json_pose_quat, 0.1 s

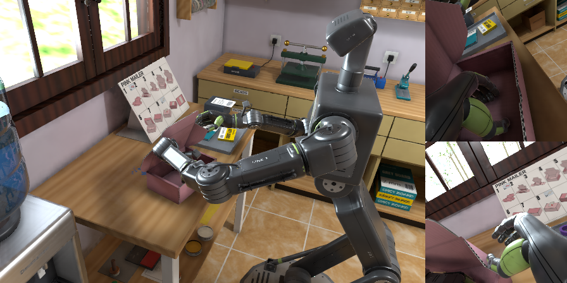R 508 -124 980, 56 76 -33, 83 -50 25, 30, tips 15 29 122, 21 74 125, 4 74 125, -13 75 122, -27 76 109. L 501 29 838, -16 -3 -99, -4 100 -2, 43, tips 17 -18 124, 21 -78 125, 4 -74 124, -12 -77 121, -27 -82 109. Base. Camera 140 1022 1644, 23 -83 -52, -96 -29 5
{"right": {"position": [0.508, -0.124, 0.980], "rotation": [0.190, -0.674, -0.460, -0.545], "gripper": 0.030, "thumb": [0.015, 0.029, 0.122], "index": [0.021, 0.074, 0.125], "middle": [0.004, 0.074, 0.125], "ring": [-0.013, 0.075, 0.122], "little": [-0.027, 0.076, 0.109]}, "left": {"position": [0.501, 0.029, 0.838], "rotation": [0.083, 0.021, -0.996, 0.012], "gripper": 0.043, "thumb": [0.017, -0.018, 0.124], "index": [0.021, -0.078, 0.125], "middle": [0.004, -0.074, 0.124], "ring": [-0.012, -0.077, 0.121], "little": [-0.027, -0.082, 0.109]}, "base": [0.000, 0.000, 0.000]}

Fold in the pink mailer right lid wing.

{"right": {"position": [0.509, -0.118, 0.977], "rotation": [0.191, -0.675, -0.460, -0.544], "gripper": 0.049, "thumb": [0.016, 0.009, 0.125]}, "left": {"position": [0.498, 0.031, 0.825], "rotation": [0.089, 0.020, -0.996, 0.012], "gripper": 0.048, "thumb": [0.015, -0.016, 0.124], "middle": [0.004, -0.079, 0.126], "ring": [-0.013, -0.080, 0.122], "little": [-0.027, -0.083, 0.109]}, "base": [0.000, 0.000, 0.001]}
